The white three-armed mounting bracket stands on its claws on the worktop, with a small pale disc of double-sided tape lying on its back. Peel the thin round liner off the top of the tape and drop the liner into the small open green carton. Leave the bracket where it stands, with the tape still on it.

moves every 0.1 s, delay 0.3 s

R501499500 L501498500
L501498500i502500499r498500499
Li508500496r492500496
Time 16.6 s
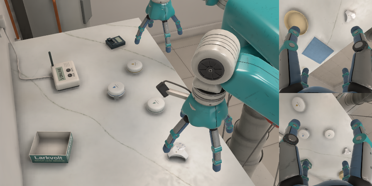C544 R516643457500600500533500406126t500427623i572500623m500572623r428500623e511622521 L531635351499600500467500594126t500573623i573500623m500427623r427500623e593614331

R501498501 Li514500492r486500492
Li519500488r481500488
Li516500489r484500489
Li511500492r489500492
Li506500495r494500495
Li502500498r498500498
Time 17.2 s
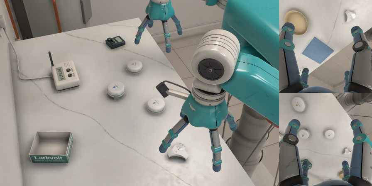C544 R516643457500600500533500406126t500427623i572500623m500572623r428500623e510622521 L531635351499600500467500594126t500573623i584500617m500427623r416500617e593614331

Lt500499500i502500499m500501500r498500499
L501500502500497500500t500491500m500509500
L502502505500492500500t500488500m500512500e504494500
L502505508500487500500t500489500m500511500e507488501
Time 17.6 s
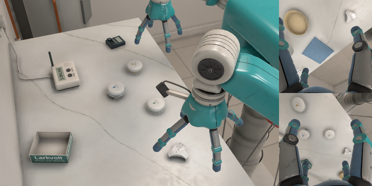C544 R516643457500600500533500406126t500427623i572500623m500572623r428500623e510622521 L531635351499600500467500594126t500573623i595500609m500427623r405500609e593614331

L502507510500483501500t500492500m500511500e508488501
L502509511500481500500t500494500m500511500e507488502
L502510512500480500500t500495500m500511500
L502509512500480500500t500495500m500511500
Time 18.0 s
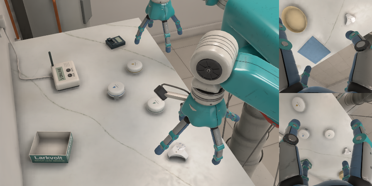C544 R516643457500600500533500406126t500427623i572500623m500572623r428500623e510622521 L531637353499600500454500589108t500560623i597500608m500439623r403500608e595611332

L502510512500481500500t500494499m500511498
L502510512500481500500t500493499m500511495
L502510512500480500500t500492500m500512492
L502510512500480500500t500492499m500513489
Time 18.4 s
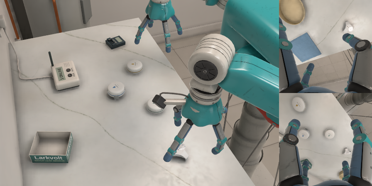C544 R516643457500600500533500406126t500427623i572500623m500572623r428500623e510622521 L532642358500600499430500571089t500554624i596500608m500452623r404500608e597609332

L501510512500481500500t500492498m500512492
L502510512500481500500t500491494m500511495
L502510512500481500500t500489492m500509499
L502510512500480500500t500488491
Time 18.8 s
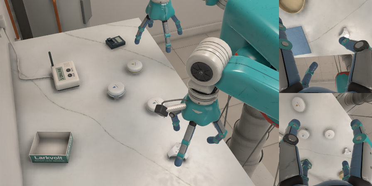C544 R516643457500600500533500406126t500427623i572500623m500572623r428500623e510622521 L532647363500600499412500548063t500544623i596500608m500468614r404500608e596609332

L502510512500480500500t500490494
L502510511500481500500t500492496e499497502
L501510511500481500500t500494498
L501510511500480500500t500495499
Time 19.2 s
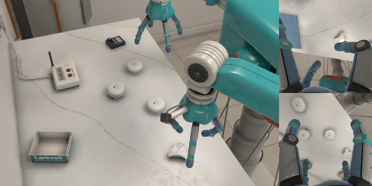C544 R516643457500600500533500406126t500427623i572500623m500572623r428500623e510622521 L532652368500600499402500520040t500531614i596500608m500477612r404500608e595610332

L502511511500480500500t500504501m500505497
R501498500 L502511511499481500500t500498500m500500499
L502510511499481500500
L501510511500481501500m500498501
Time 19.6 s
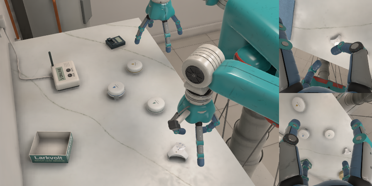C544 R516643457500600500533500406126t500427623i572500623m500572623r428500623e510622521 L533658373500600500400500491032t500523611i596500608m500478612r404500608e594609333

L502511511500480500500
L502511511500480500500
L501510510500480500500
L501511510500481500500
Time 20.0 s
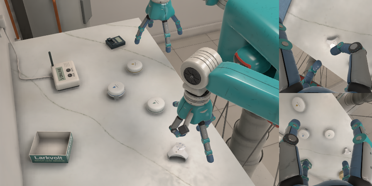C544 R516643457500600500533500406126t500427623i572500623m500572623r428500623e510622521 L533663377500600499407500463030t500522611i596500608m500479611r404500608e592610334

L502511510500481500500
L502511510500480500500
L502512510500480500500
L501512510500481500500
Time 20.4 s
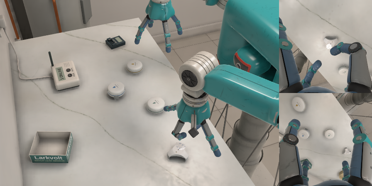C544 R516643457500600500533500406126t500427623i572500623m500572623r428500623e511622521 L533669381500600500422500438030t500522611i596500608m500479611r404500608e590610336

L501512509500481500500
L502512509499481500500e495498505
L502512509499481501500
L501512508500480501500
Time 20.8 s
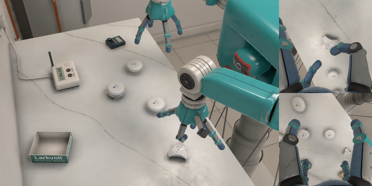C544 R516643457500600500533500406126t500427623i572500623m500572623r428500623e511622521 L534675386501600500443500418030t500522611i596500608m500479611r404500608e587611337

L501513507500480500500
L502513507500481500500
L502513507500481500500
L502513506500480500500
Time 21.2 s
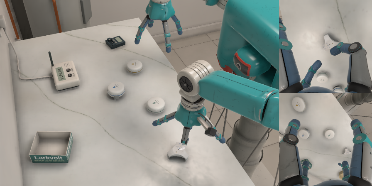C544 R516643457500600500533500406126t500427623i572500623m500572623r428500623e510622521 L534681389500600500470500405030t500522611i596500608m500479611r404500608e585611339

L501513505500480500500
L501513504500481500500
L501511503500481500500
L501508502500482500500
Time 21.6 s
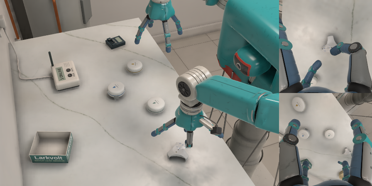C544 R516643457500600500533500406126t500427623i572500623m500572623r428500623e511622521 L534687392500600500498500400030t500522611i596500608m500479611r404500608e582613341

L501505501500485500500
L501502500500491500500
L501500500
hold
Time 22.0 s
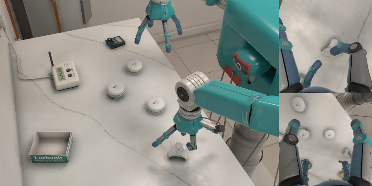C544 R516643457500600500533500406126t500427623i572500623m500572623r428500623e511622521 L534692393501600500526500403030t500522611i596500608m500479611r404500608e580614342

hold
hold
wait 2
L501496501
hold
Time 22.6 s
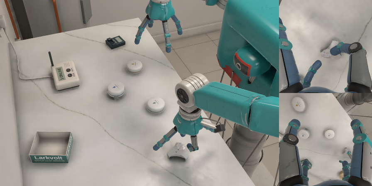C544 R516643457500600500533500406126t500427623i572500623m500572623r428500623e511622521 L534693393501600500530500405030t500522611i596500608m500479611r404500608e580615342

hold
L501498500
hold
Lt500497500m500503500
L500499500500499501500t500496500m500505500
L498500500t500496500
L495503500t500496500m500505500
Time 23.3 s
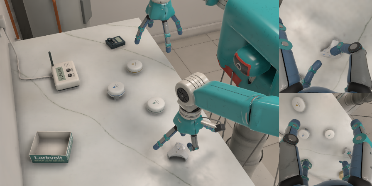C544 R516643457500600500533500406126t500427623i572500623m500572623r428500623e511622521 L534693393501600500530500405030t500522611i596500608m500479611r404500608e580614342

L494505500499499500500t500496500m500505500
L494506500m500505500
L495506500500499500500t500496500m500505500
L497506500t500496500m500505500
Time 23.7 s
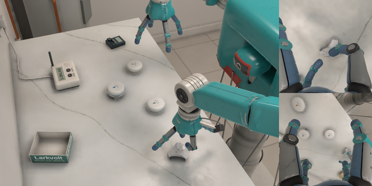C544 R516643457500600500533500406126t500427623i572500623m500572623r428500623e511622521 L533694393500600500531500405021t500518611i596500608m500483611r404500608e580615342

L499506500500499501500t500496500m500504500
L500504500t500496500m500503500
L501502500500499500500t500496498i499500501m500506496r501500501
L501501500t500498500i499500500m500501500r501500500
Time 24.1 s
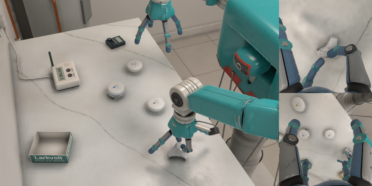C544 R516643457500600500533500406126t500427623i572500623m500572623r428500623e511622521 L531697393500600500533500405011t500513611i596500608m500489611r404500608e577617343

Lt500497498m500506496
Lt500500501m500498502
Li503500497r497500497
Li503500497m500497502r497500497
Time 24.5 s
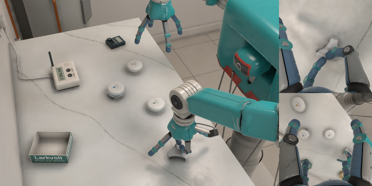C544 R516643457500600500533500406126t500427623i572500623m500572623r428500623e511622521 L531699393500600500534500406002t500509610i596500609m500493610r404500609e577618343

L501499500
L501501500
L501502501
L501503501
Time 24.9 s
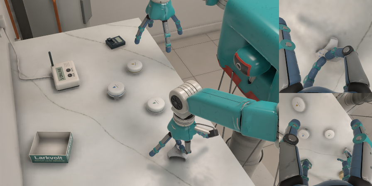C544 R516643457500600500533500406126t500427623i572500623m500572623r428500623e511622521 L530699393500600500534500406003t500508611i593500611m500492611r407500611e577618343

L500502500i505500495
L501502500
L501503500
L501504500i503500497
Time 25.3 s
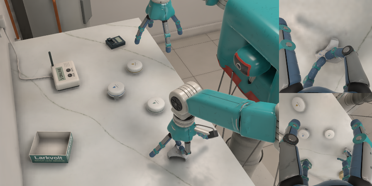C544 R516643457500600500533500406126t500427623i572500623m500572623r428500623e510622521 L530700393500600500534500406003t500508611i592500612m500492611r408500612e577619343

Lt500501502i503500497m500499502
Lt500500501m500501500
Lt500497499i501500499m500505498r498500498
Lt500495497i499500501m500508495r501500501
Li496500503r503500503
Lt500498499i494500504m500504498r505500504
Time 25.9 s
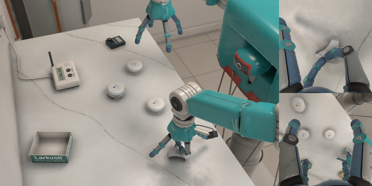C544 R516643457500600500533500406126t500427623i572500623m500572623r428500623e510622521 L530701393499600500534500406001t500508610i593500612m500493609r408500612e576619344

Lt500501502m500499502
Lr502500501
Li497500502m500499501r499500499
hold
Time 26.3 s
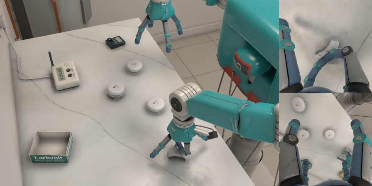C544 R516643457500600500533500406126t500427623i572500623m500572623r428500623e510622521 L530701393500600500534500406000t500505608i589500615m500496607r411500615e576620344

Lr496500497
L501502500t500500501i499500500m500501500
L501503500i499500500m500502500r497500498
L501504500t500499501i498500501r499500499
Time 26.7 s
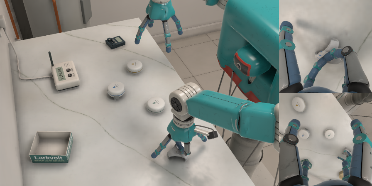C544 R516643457500600500533500406126t500427623i572500623m500572623r428500623e510622521 L530701393500600500534500406000t500505608i584500618m500495608r414500617e576620344

L501505500i496500502
Li495500503m500503499r501500501
Li495500503r504500502
Lt500499501i496500502r505500503
Li497500501r504500502
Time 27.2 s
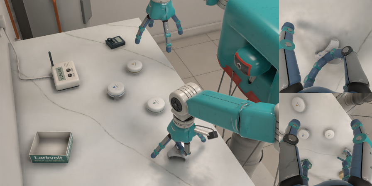C544 R516643457500600500533500406126t500427623i572500623m500572623r428500623e511622521 L530701393499600500534500406000t500505608i581500619m500496607r413500616e576620344

Lr504500502
Lr504500502
Lr504500502
Lr504500502
Li499500500r504500502
L501502500
L501499500
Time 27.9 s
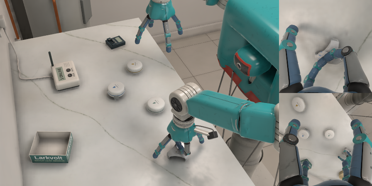C544 R516643457500600500533500406126t500427623i572500623m500572623r428500623e510622521 L530701393499600500534500406000t500505608i576500621m500496607r421500620e576620344

L501497500m500502500
L501494500t500500501i502500500e501494502
L501492500i504500499m500501500r497500499
L501492501t500501500i505500498m500501500r496500498
L502495501t500504501i507500496m500497501r493500496
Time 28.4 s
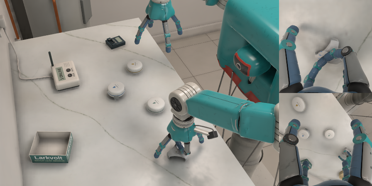C544 R516643457500600500533500406126t500427623i572500623m500572623r428500623e510622521 L530701393500600500534500406000t500505608i575500622m500495608r424500622e576619344

L502497501t500511502i511500493m500489502r490500494
L502498502501500501500t500515502i514500491m500484502r489500493
L503498502t500513501i513500491m500485501r489500492
Li509500493r490500492
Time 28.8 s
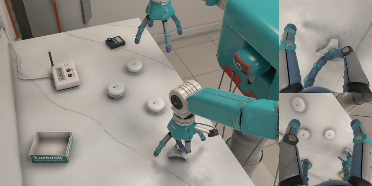C544 R516643457500600500533500406126t500427623i572500623m500572623r428500623e511622521 L531699393500600500534500406000t500507610i580500620m500495609r421500620e577617344

hold
hold
hold
hold
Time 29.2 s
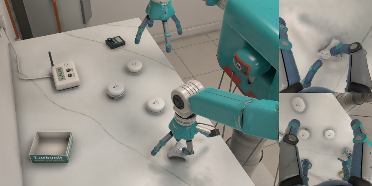C544 R516643457500600500533500406126t500427623i572500623m500572623r428500623e511622521 L531699393499600501534501406029t500522612i594500610m500480611r408500612e578617343

hold
L501499501
L500501501501500500500
L500502501
hold
L500499501
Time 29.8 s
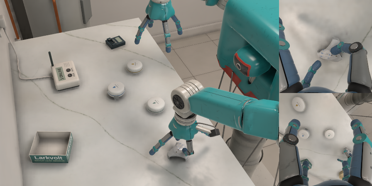C544 R516643457500600500533500406126t500427623i572500623m500572623r428500623e511622521 L531699393499600501534501406032t500523612i596500608m500478611r404500609e577617343

L501499501
L501500500
L501499500
hold
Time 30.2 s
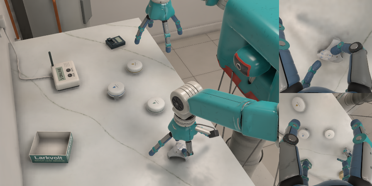C544 R516643457500600500533500406126t500427623i572500623m500572623r428500623e511622521 L531700394499600502534502406032t500523612i596500608m500478611r404500609e577618343

hold
hold
L501499500
hold
hold
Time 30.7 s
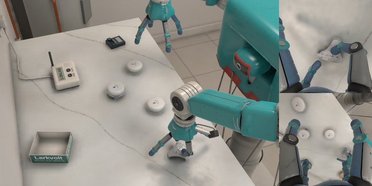C544 R516643457500600500533500406126t500427623i572500623m500572623r428500623e511622521 L531700394499600502534502406032t500523612i596500608m500478611r404500609e577618343

hold
hold
hold
L501499500
hold
hold
L501499501
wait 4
Lt500495500m500504500
Lm500505500
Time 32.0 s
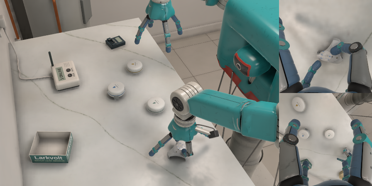C544 R516643457500600500533500406126t500427623i572500623m500572623r428500623e511622521 L531700394499600502534502406032t500523611i596500608m500478611r404500609e577618343

Lt500495500
Lt500497500m500502500
Lt500501500i498500502m500502499r501500501
Li497500503r503500502
Lt500500499i496500503m500503499r503500503
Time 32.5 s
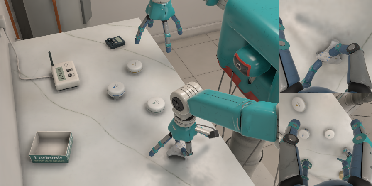C544 R516643457500600500533500406126t500427623i572500623m500572623r428500623e510622521 L531701394499600502534502406024t500518611i596500608m500481611r404500609e577618343

Lt500499500i495500504r503500503
Lr503500502
Li497500502r503500503
hold
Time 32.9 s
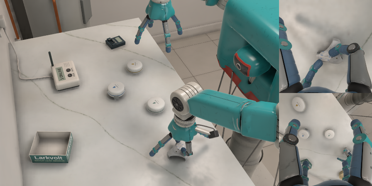C544 R516643457500600500533500406126t500427623i572500623m500572623r428500623e511622521 L531701394499600502534502406022t500518610i594500611m500483610r406500610e577618343

Lr502500502
Lr501500501
Lr499500499
hold
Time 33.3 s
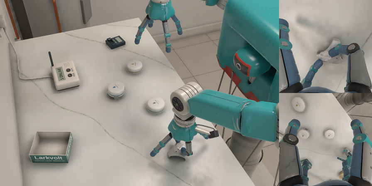C544 R516643457500600500533500406126t500427623i572500623m500572623r428500623e511622521 L531701394499600502534502406022t500518611i589500614m500483611r409500613e577618343

hold
L501499500501501500500
L501499500502501501500
L501499500503500501500
hold
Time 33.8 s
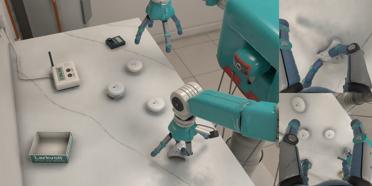C544 R516643457500600500533500406126t500427623i572500623m500572623r428500623e510622521 L531701394499600502534502406022t500518611i589500614m500483611r411500614e577618343

L500500500502500501500
L500499500503500501500
L501499500503500501500r497500497
L501500500503500501500
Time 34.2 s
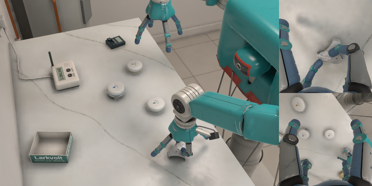C544 R516643457500600500533500406126t500427623i572500623m500572623r428500623e510622521 L531701394498600505533505406022t500517610i589500614m500482611r411500615e578619342

hold
L501499500502500501500
hold
hold
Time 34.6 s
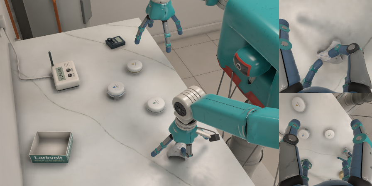C544 R516643457500600500533500406126t500427623i572500623m500572623r428500623e510622521 L531701394497600509533510406022t500517610i589500614m500482612r411500615e579620340

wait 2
L501499500501500500500
L501500500502500500500i501500500m500503498
L501499500503500501500
L501499500i501500500
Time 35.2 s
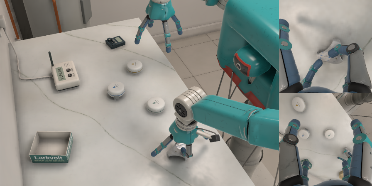C544 R516643457500600500533500406126t500427623i572500623m500572623r428500623e511622521 L531700394496599510533511406022t500517610i589500614m500482612r412500615e580620340

L501500500502500501500i501500499
L501500500502500501500i502500498r495500496
hold
L501499500501500500500
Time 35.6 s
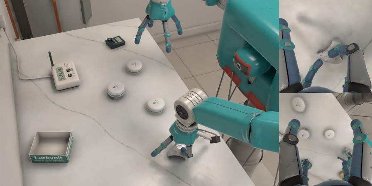C544 R516643457500600500533500406126t500427623i572500623m500572623r428500623e511622521 L531700394496599513533514407021t500516609i591500613m500482612r412500615e581621338

hold
hold
hold
Lt500500501m500503498
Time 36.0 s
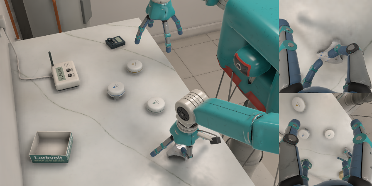C544 R516643457500600500533500406126t500427623i572500623m500572623r428500623e510622521 L531700394495599515533516407020t500516609i589500614m500482611r409500613e582621338

Lt500498500i503500498m500507496r500500499
Lt500497499i501500500m500509494r502500502
Lt500497499i498500501r504500503
Li496500503m500508495r504500503
Lt500499501i495500503m500505497
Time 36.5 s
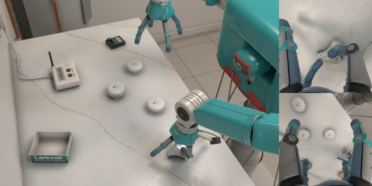C544 R516643457500600500533500406126t500427623i572500623m500572623r428500623e510622521 L531700394495599515533516407019t500515609i589500614m500483611r409500613e582621337

Lt500501502i496500503m500502499r501500501
Li499500501
Lt500502503i499500500m500501500r499500499
Lt500503503i503500498m500499501r498500499
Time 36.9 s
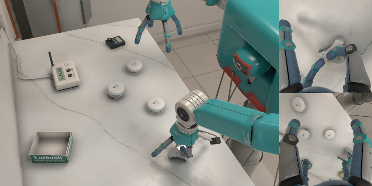C544 R516643457500600500533500406126t500427623i572500623m500572623r428500623e511622521 L531701393495599515533516407010t500511607i587500616m500488609r413500616e582621337

Li504500497m500498501r497500498
L501499500501500500500t500502503i503500498m500500501r495500496
L501500500502500501500t500503503i505500496m500498501r495500496
L501500500502500501500t500504503i508500493m500497501r494500495
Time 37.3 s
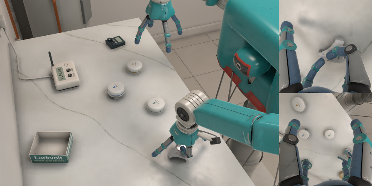C544 R516643457500600500533500406126t500427623i572500623m500572623r428500623e511622521 L531701393495599515533516407010t500511608i585500618m500488610r414500617e582621337

L501499500500500500500t500506504r493500494
hold
Lt500506504r495500495
Lt500506504i505500496r497500497
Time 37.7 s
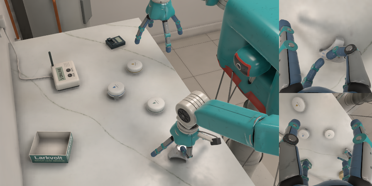C544 R516643457500600500533500406126t500427623i572500623m500572623r428500623e511622521 L531700394494598517533518407012t500512608i589500615m500486611r410500614e583622337

Lt500506505r497500497
hold
Lt500506505
hold
